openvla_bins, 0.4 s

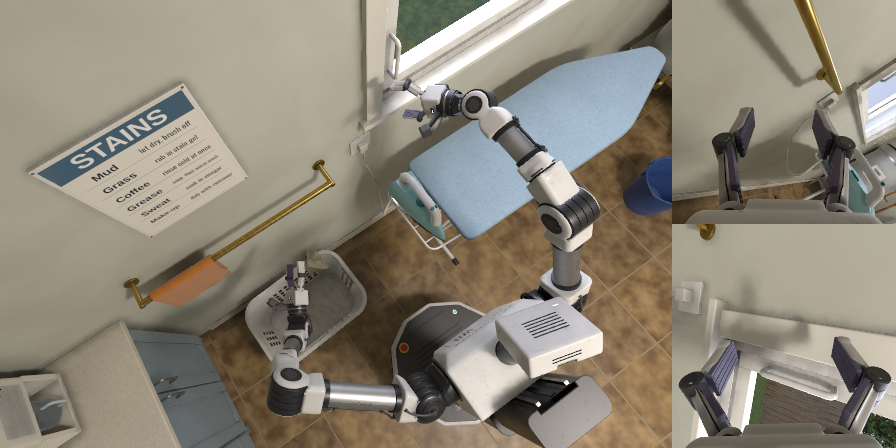R 166 -329 1042, -78 -23 58, -45 -45 -77, 96. L -141 144 1340, -8 -97 23, 59 -23 -78, 62. Camera 2252, -8 -31 -95

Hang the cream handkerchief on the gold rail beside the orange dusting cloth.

128 128 128 128 128 128 254 130 150 124 128 128 127 177
